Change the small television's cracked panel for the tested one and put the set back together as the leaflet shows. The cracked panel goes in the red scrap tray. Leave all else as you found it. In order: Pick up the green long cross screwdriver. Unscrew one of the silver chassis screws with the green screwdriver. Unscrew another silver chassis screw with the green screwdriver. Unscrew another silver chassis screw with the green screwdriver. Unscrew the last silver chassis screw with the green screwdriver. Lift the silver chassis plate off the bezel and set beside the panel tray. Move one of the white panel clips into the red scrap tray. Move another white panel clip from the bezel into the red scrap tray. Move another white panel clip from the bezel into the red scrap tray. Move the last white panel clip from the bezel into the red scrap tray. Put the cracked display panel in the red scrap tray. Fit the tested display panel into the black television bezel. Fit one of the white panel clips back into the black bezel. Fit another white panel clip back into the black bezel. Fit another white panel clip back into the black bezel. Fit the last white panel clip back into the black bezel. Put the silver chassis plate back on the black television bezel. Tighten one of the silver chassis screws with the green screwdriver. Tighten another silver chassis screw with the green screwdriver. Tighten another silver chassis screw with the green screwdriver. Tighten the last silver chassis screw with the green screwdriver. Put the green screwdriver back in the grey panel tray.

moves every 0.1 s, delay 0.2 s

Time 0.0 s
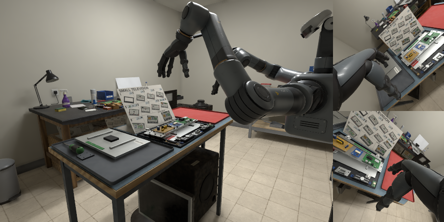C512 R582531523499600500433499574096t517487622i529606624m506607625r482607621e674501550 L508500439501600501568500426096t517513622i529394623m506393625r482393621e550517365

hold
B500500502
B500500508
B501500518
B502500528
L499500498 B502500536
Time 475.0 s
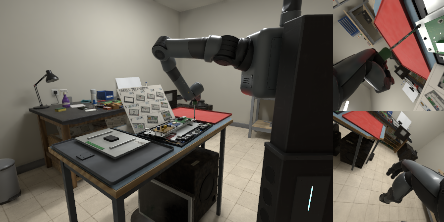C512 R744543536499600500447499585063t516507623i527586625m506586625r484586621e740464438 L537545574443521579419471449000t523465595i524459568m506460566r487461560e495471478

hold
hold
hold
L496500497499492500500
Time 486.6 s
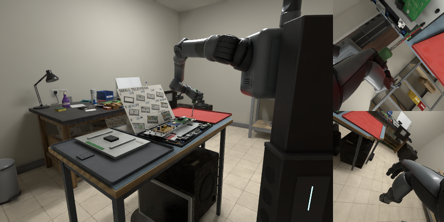C512 R744543536499600500447499585063t516507623i527586625m506586625r484586621e740465437 L563543561596521520487470595000t523465594i524459568m506460566r487461560e523469506

L500501492500517500500
L500500495500511500500
hold
hold
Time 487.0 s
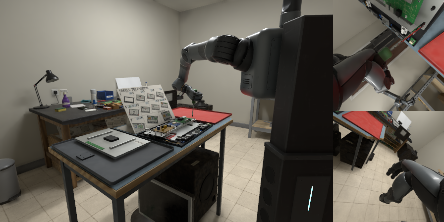C512 R744543536499600500447499585063t516507623i527586625m506586625r484586621e740465437 L563543557598521493513470595000t523465594i524459568m506460566r487461560e534474512

hold
L500500501500499500500
L501500502499498499500
L501499502498496499500
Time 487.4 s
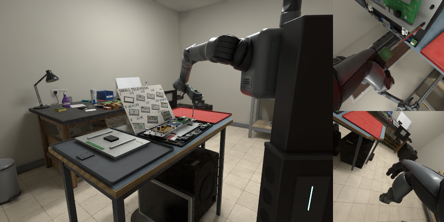C512 R744543536499600500447499585063t516507623i527586625m506586625r484586621e740465437 L563543556597521490516471594000t523465594i524459568m506460566r487461560e536475512

L500498502497495499500
L500497502497495498500
L501498502497495498500
L501499502497494498500
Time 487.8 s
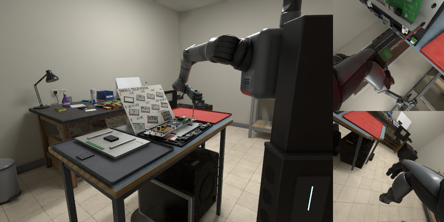C512 R744543536499600500447499585063t516507623i527586625m506586625r484586621e740465437 L563543557598519494511473596000t523465594i524459568m506460566r487461560e535476512

L501499502497494498500
L500499502497495499500
L500499502497496499500
L500499501498496499500
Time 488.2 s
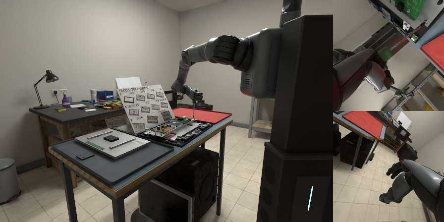C512 R744543536499600500447499585063t516507623i527586625m506586625r484586621e740465437 L564542558599516502502477597000t523465594i524459568m506460566r487461560e533477511

hold
L500499500500499500500
hold
hold
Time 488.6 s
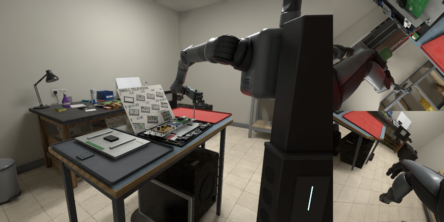C512 R744543536499600500447499585063t516507623i527586625m506586625r484586621e740465437 L564542559599515507496481598000t523465594i524459568m506460566r487461560e532477511

hold
L501502500
L502503500
L502503500
L501503500501500501500
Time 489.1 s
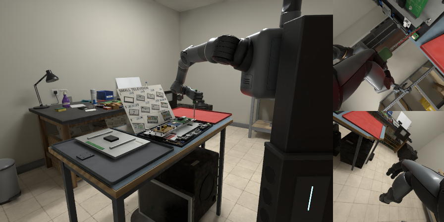C512 R744543536499600500447499585063t516507623i527586625m506586625r484586621e740465437 L564542559599515507496481598000t523465594i524459568m506460566r487461560e532477511

L501503499
L500502500
L500503500
L500503500
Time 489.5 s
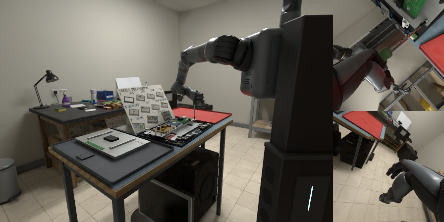C512 R744543536499600500447499585063t516507623i527586625m506586625r484586621e740465437 L565544559599515507496480598000t523465594i524459568m506460566r487461560e532477511

L500502500
Lm500499498r500503498
Lm500498498r500504497
Lm500497497r500504496
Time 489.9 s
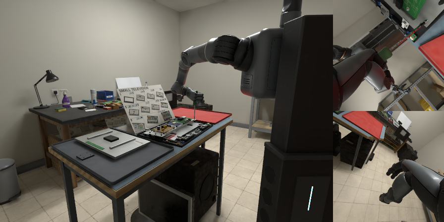C512 R744543535499600500447499585063t516507623i527586625m506586625r484586621e740465437 L565544559598516507496480598000t523465594i524459568m506460566r487461560e532478511

L499502501500499499500r500503495
L500503502499494499500m500498496r500501496
L500504504499489499500r500498496
L499504506500485498500
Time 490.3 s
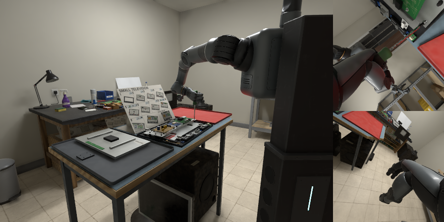C512 R744543535499600500447499585063t516507623i527586625m506586625r484586621e740465437 L565544560598516509495479598000t523465594i524460568m506460566r487465559e532478511

L497504508500482498500
L496503509500480498500m500499498r500497501
L496503509500480498500r500496502
L496503508500480498500m500499497r500494502
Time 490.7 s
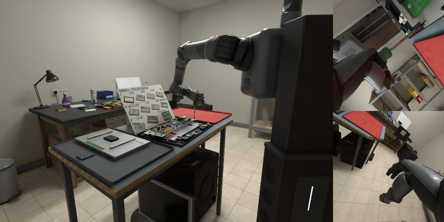C512 R744543535499600500447499585063t516507623i527586625m506586625r484586621e740465437 L564545564593517531472479594000t523465594i524460568m506460566r487464559e527472508

L496504508500481498500m500499495
L495504507500481498500m500499493e480494485
L494504507500480499500m500499492r500497499e478494483
L492504507500480499500e478496481
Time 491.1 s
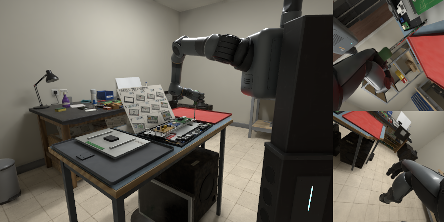C512 R744543535499600500447499585063t516507623i527586625m506586625r484586621e740465437 L563544569581516557446479582000t523465595i525459568m506459567r487461561e519466504

L491504507501481499500e480498482
L490504505501481499500m500500498r500501498
L490504504501480499500m500499497r500502497e481500481
L490504504501480499500r500503496e480503479
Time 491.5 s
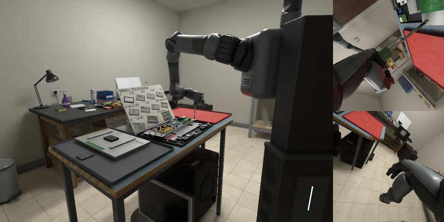C512 R744543535499600500447499585063t516507623i527586625m506586625r484586621e740466437 L559544573561516578425479563000t523465594i525459568m506460566r487462560e511462496

L490504504501481499500m500498496e483504481
L490503503500481499500r500501496
L490503503500480499500m500498495r500499497
L490503503501480499500
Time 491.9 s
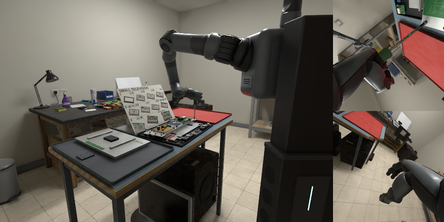C512 R744543535499600500447499585063t516507623i527586625m506586625r484586621e740466437 L554544575536516592410479538000t523465594i524460568m506460566r487464559e503462488

L490503502501481499500
L490503501501483499500
L492503501501486500500
L495504501501492500500
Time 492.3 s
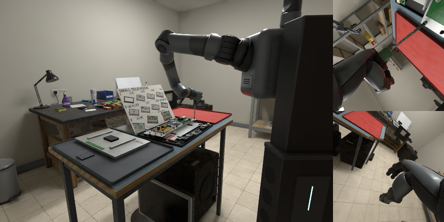C512 R744543535499600500447499585063t516507623i527586625m506586625r484586621e740466437 L550544577508516598403480512000t523465594i524460568m506461566r487464559e498463481

L497504500
hold
hold
L495504500501491500500
L491504500501483500500
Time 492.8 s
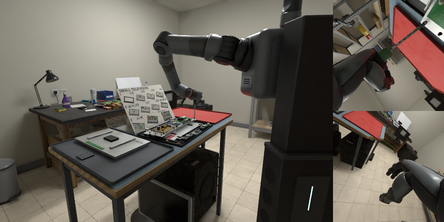C512 R744543535499600500447499585063t516507623i527586625m506586625r484586621e740466437 L548544577499516599402480502000t523465594i524460568m506461566r487464559e496465478

L489504499502481500500
L490504498502481500500m500498499r500497501
L490504497501481500500m500497498r500495502
L490504497501480500500m500497497r500494502e502506506
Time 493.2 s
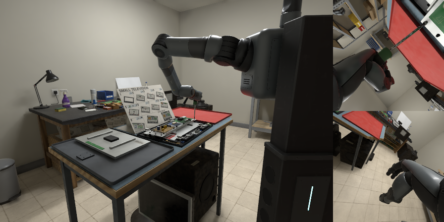C512 R744543535499600500447499585063t516507623i527586625m506586625r484586621e740466437 L544544577480516597404480483000t523465594i524460568m506461566r487464559e494469476

L490504496501480500500m500498496e504505509
L491505495501480501500m500499494e505507511
L491505494501480501500m500500492r500497499e506509512
L492505493500480501500e507510513
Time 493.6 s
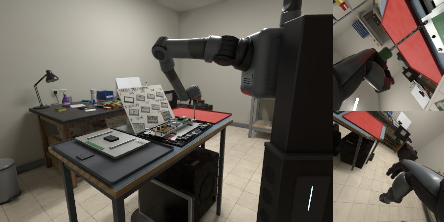C512 R744543535499600500447499585063t516507623i527586625m506586625r484586621e740465438 L539544576453516587412480457000t523465595i525459568m506459567r487461561e495471477

L492505493500480501500e507509514
L493505492500480501500m500500498r500501499e509509516
L493504492500480501500m500500497r500502498
L493504492500480501500m500499496r500502497
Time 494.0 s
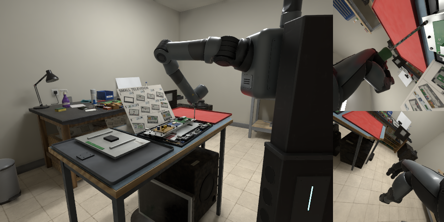C512 R744543535499600500447499585063t516507623i527586625m506586625r484586621e740465437 L535544573430516570428480433000t523465595i525459568m506460566r487462560e497474482

L494504493500480502500m500498495
L494503493500480502500m500498495r500500497
L495503493500480501500r500498497
L495503492501481501500e514510516
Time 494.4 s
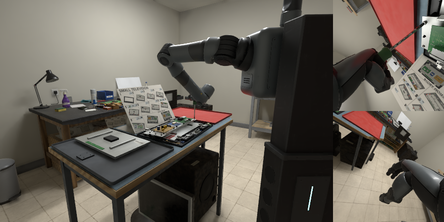C512 R744543535499600500447499585063t516507623i527586625m506586625r484586621e740464438 L531544569413516547451480415000t523465594i524460568m506461566r487464559e501478488

L497503494501488502500
hold
hold
hold
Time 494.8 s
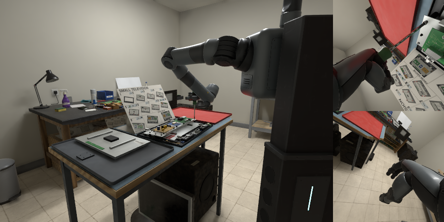C512 R744543535499600500447499585063t516507623i527586625m506586625r484586621e740465437 L530544565404516525472480406000t523465594i524460568m506461566r487463559e506481493

L498503496500492501500
L497502492500484501500
L497502491500481502500
L498502491500480502500
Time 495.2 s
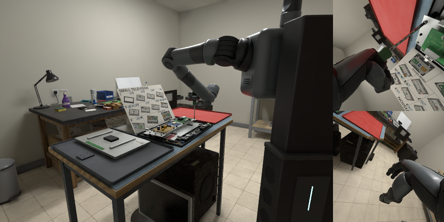C512 R744543535499600500447499585063t516507623i527586625m506586625r484586621e740465437 L529544564403516520477480405000t523465594i524460568m506461566r487463559e507482494

L499502490500480501500
L499502489499480501500e516507512
L500502490499480501500e524486520
Re500501500 L501502491500481501500e532469526
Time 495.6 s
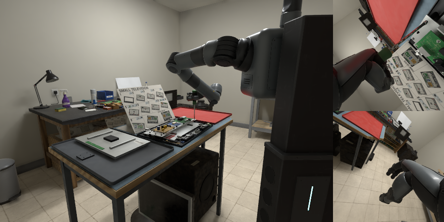C512 R744543535499600500447499585063t516507623i527586625m506586625r484586621e740465437 L529544559402516492505480402000t523465594i524460568m506461566r487463559e512487498

L501502491499481502500e534469523
L502501491499480501500e533477518
L503501492499480501500e531484515
L503501493499480501500e529489512
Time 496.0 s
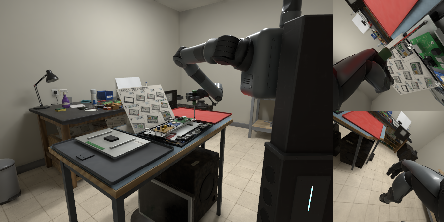C512 R744543535499600500447499585063t516507623i527586625m506586625r484586621e740465438 L529544554408516464533480408000t523465594i524460568m506461566r487463559e523477507

L504502492500480501500e528492510
L505502492500481501500e527494509
L507502493499481500500e526497508
L507502494499481500500e525500507
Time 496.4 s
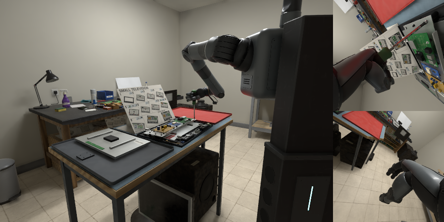C512 R744543536499600500447499585063t516507623i527586625m506586625r484586621e740466437 L532544549423516438559480422000t523465594i524460568m506461565r487463559e535472512

L506502494499481501500e523501505
L505502494499482501500e522503505
L503502497499489500500e514502503
hold
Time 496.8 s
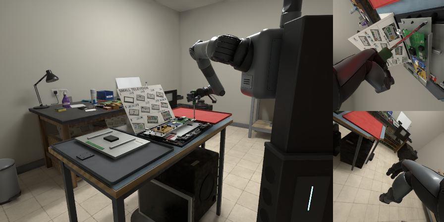C512 R744543535499600500447499585063t516507623i527586625m506586625r484586621e740465438 L535544546444516419579480442000t523465594i524459568m506461565r487463559e545470515

L500502500
hold
hold
L500500500
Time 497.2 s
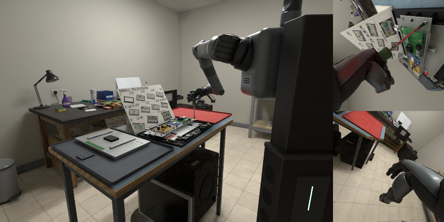C512 R744543535499600500447499585063t516507623i527586625m506586625r484586621e740464438 L537544545452517414584480450000t523465594i524459568m506461565r487463559e548470515

L499498500
L499496500499501501500
L499494501499503501500
L496493505500508500500
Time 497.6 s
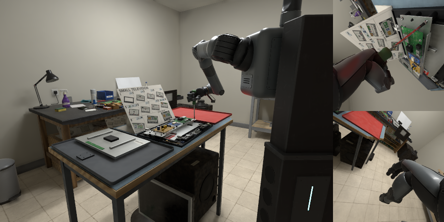C512 R744543536499600500447499585063t516507623i527586625m506586625r484586621e740465438 L537544545452516414584480450000t523465594i524459568m506461565r487463559e548470515

L494492508500514500500
L492492510500517500500
L492493511500518500500
L492493512500519500500
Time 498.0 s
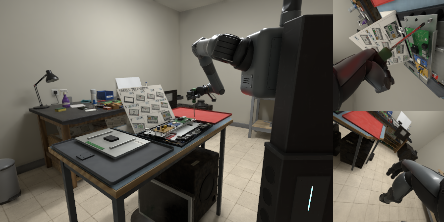C512 R744543536499600500447499585063t516507623i527586625m506586625r484586621e740464438 L534541547439515422575480438000t523465594i524459568m506461565r487463559e547466515

L491494512500519500500e496483495
L491495512500519500500
L490497511500518500500
L490500512501518499500
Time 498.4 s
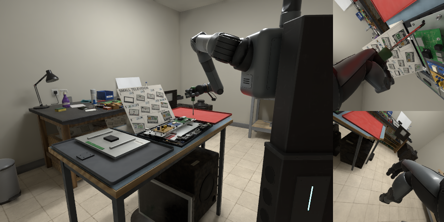C512 R744543536499600500447499585063t516507623i527586625m506586625r484586621e740465438 L530538554420515442555480419000t523465594i524459568m506461565r487463559e545459513

L490501512500519499500e479496493
L491500513500519500500e471502492
L492500513500519500500e469504491
Re500501500 L493499512500519500500e469505489
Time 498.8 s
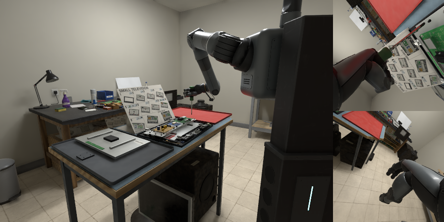C512 R744543536499600500447499585063t516507623i527586625m506586625r484586621e740465437 L525538560407515467530479407000t523465594i524459568m506461565r487463559e540455510

L494499512500519500500e468506486
L494499512500519499500e469507485
L494499512501519499500e469507483
L494500512501519500500e470509482
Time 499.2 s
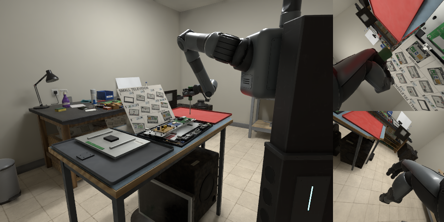C512 R744543536499600500447499585063t516507623i527586625m506586625r484586621e740465437 L522538567401515494502479402000t523465594i524459568m506461565r487463559e527458506

L495500512500519500500e471510481
L496499512500519500500e472510479
L496499510500517500500e475509479
L497499506500511500500e484506486
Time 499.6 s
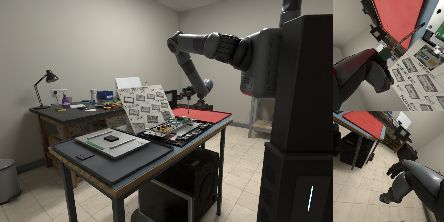C512 R744543536499600500447499585063t516507623i527586625m506586625r484586621e740465438 L520537573404515522475479405000t523465594i524459568m506461565r487463559e514461498

Le494502494
hold
hold
hold
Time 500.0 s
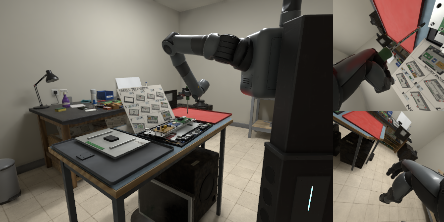C512 R744543535499600500447499585063t516507623i527586625m506586625r484586621e740465438 L519537576407515535463479410000t523465594i524459568m506461565r487463559e507463493

hold
L498500505500508500500e490505490
L498500510500516500500e481509480
L498500511500519499500e480510477
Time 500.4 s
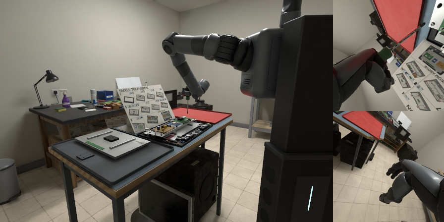C512 R744543536499600500447499585063t516507623i527586625m506586625r484586621e740465437 L520537577408515536461479410000t523465594i524459568m506461565r487463559e507463492

L499499511501519499500e482508477
L499499510501519500500e486504480
L500498509500520500500
L502499508500520500500
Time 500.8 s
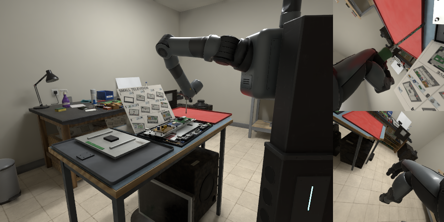C512 R744543536499600500447499585063t516507623i527586625m506586625r484586621e740466437 L520537582421515560438480424000t523465594i524459568m506461565r487463559e499467484

L503501507500519500500
L505502505500519500500
L506503503499520500500
L507502502499520499500
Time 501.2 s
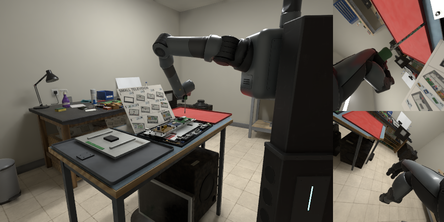C512 R744543536499600500447499585063t516507623i527586625m506586625r484586621e740466437 L522537587441514580419480444000t523465594i524459568m506461565r487463559e496467478

L507502501499519499500e500496499
L507503501499519500500e503493504
L507503501500519500500e505492508
L507503501499519500500
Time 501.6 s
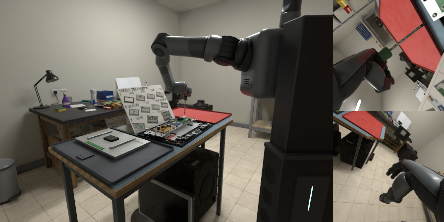C512 R744543536499600500447499585063t516507623i527586625m506586625r484586621e740466437 L526538588467514593407480470000t523465594i524459568m506461565r487463559e494467475

L508501502499519500500
L509502500499519500500
L509502498499519500500
L508502497499519500500
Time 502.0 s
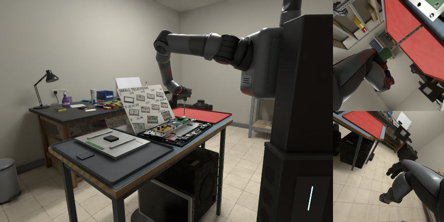C512 R744543536499600500447499585063t516507623i527586625m506586625r484586621e740465438 L530539589494514599402480497000t523465594i524459568m506461565r487463559e497464479

L507502496499519500500
L508502496500518500500
L509501496500518500500
L508502496500517500500
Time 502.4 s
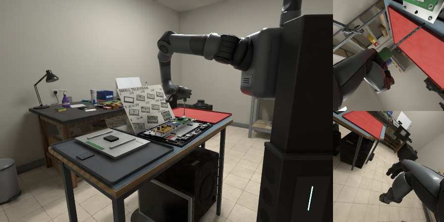C512 R744543536499600500447499585063t516507623i527586625m506586625r484586621e740465438 L535540587523515596405480526000t523465594i524459568m506461565r487463559e501463486

L507502496500516500500
L505501496500512500500
L503500497500508500500
L502500498500505500500
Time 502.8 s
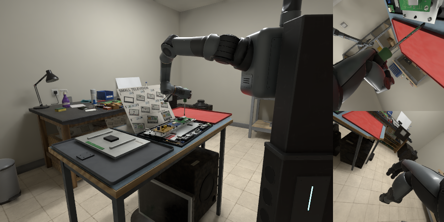C512 R744543536499600500447499585063t516507623i527586625m506586625r484586621e740465438 L539541585546515587415480548000t523465594i524459568m506461565r487463559e506466492

hold
hold
hold
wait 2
L500499501
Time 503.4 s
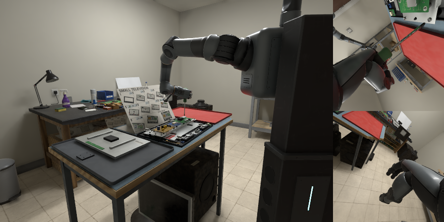C512 R744543536499600500447499585063t516507623i527586625m506586625r484586621e740465438 L540541585551515585418480553000t523465594i524459568m506461565r487463559e507468494

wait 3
L501501500
L501503500
L501504501499500501500
L502504501
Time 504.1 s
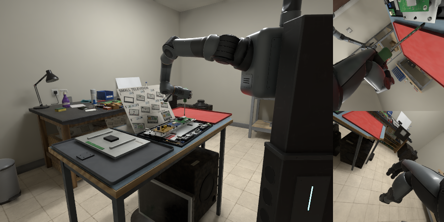C512 R744543536499600500447499585063t516507623i527586625m506586625r484586621e740465438 L540541585551515585418480553000t523465594i524459568m506461565r487463559e507468494

L501504500
L500504500
L500503500
L500502500
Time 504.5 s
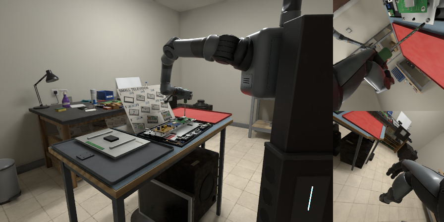C512 R744543536499600500447499585063t516507623i527586625m506586625r484586621e740465438 L541543585551516585418480553000t523465594i524459568m506461565r487463559e508469495

L499502500
L499502500
hold
hold
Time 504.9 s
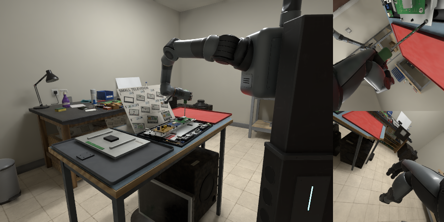C512 R744543536499600500447499585063t516507623i527586625m506586625r484586621e740465438 L541545586551516585418480553000t523465594i524459568m506461565r487463559e508470495

L497502502500492500500
L493504504500484500500
L491504503500481500500
L490504503501481500500
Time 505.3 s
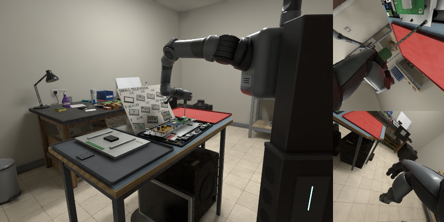C512 R744543536499600500447499585063t516507623i527586625m506586625r484586621e740465438 L540545586547516587415480549000t523465594i524459568m506461565r487463559e508469494

L490504503501480500500
L490504503500480500500
L490503501500481500500
L490503499501481500500
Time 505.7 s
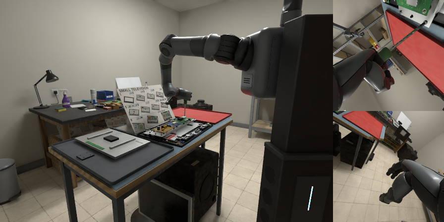C512 R744543535499600500447499585063t516507623i527586625m506586625r484586621e740465438 L536545588520516597405480523000t523465594i524459568m506461565r487463559e502466488

L490503499501481500500
L490503499501481500500
L490503499501480499500
L490503499501480499500
